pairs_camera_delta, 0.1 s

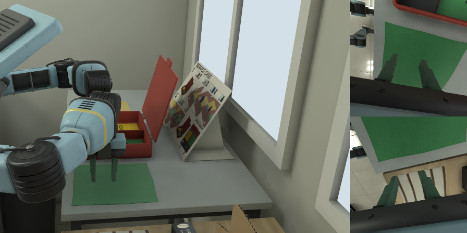R -196 165 1182, -7 93 35, 98 0 21, 43. L -252 88 1381, -7 93 36, 98 0 21, 44. Base. Camera 1533, 7 -93 -36

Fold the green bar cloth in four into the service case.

R: position x=+11 y=+10 z=+30 rotation rx=+0.1 ry=+0.1 rz=-0.2 | L: position x=+17 y=+12 z=+24 rotation rx=+0.1 ry=+0.0 rz=-0.2 | base forward=+0 left=+0 turn_left=+0.0
